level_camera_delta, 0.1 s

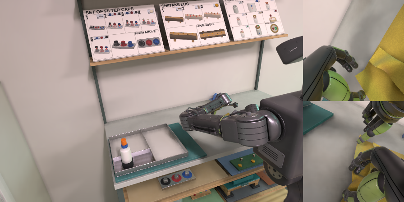R 366 674 970, -34 94 -6, -37 -8 93, 39, tips 15 20 124, 23 74 126, 7 74 125, -10 40 66, -21 39 59. L 303 659 1106, -34 94 0, 17 6 -98, 47, tips 15 -16 124, 24 -78 126, 6 -78 126, -10 -41 65, -21 -40 59. Base. Camera 699, -4 41 91, 100 9 0

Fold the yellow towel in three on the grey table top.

R522502501500500500501t500500500i500500500r500500500l500500500 L503501499500500500502t500501500i500499500m500499500r500500499l500500499 B500500500
